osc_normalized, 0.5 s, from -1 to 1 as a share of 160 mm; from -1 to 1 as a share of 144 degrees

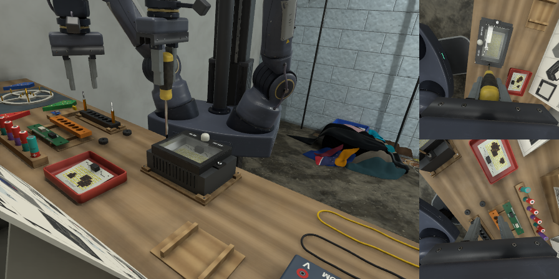R 425 -228 971, 0 0 -100, 72 -69 0, 39. L 432 2 1016, 0 0 -100, 97 -22 0, 29. Base. Camera 978 285 1163, -86 -27 -43, -32 94 5

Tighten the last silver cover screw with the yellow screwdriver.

[0.000, 0.000, 0.000, 0.000, 0.000, 0.000, 0.29, -0.016, 0.002, -0.001, 0.000, 0.002, -0.430, 1.00, 0.000, 0.000, 0.000]
